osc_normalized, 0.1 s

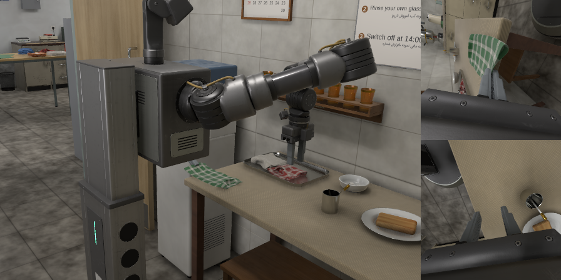R 414 -284 212, 0 0 -100, 100 -1 0, 40. L 417 259 24, -1 -89 -45, 1 45 -89, 2. Base. Camera -636 -1086 689, 61 73 -31, 77 -64 2

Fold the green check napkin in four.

[0.000, 0.000, 0.000, 0.000, 0.000, 0.000, 0.28, -0.007, 0.011, 0.010, 0.039, 0.000, 0.002, 0.95, 0.000, 0.000, 0.000]
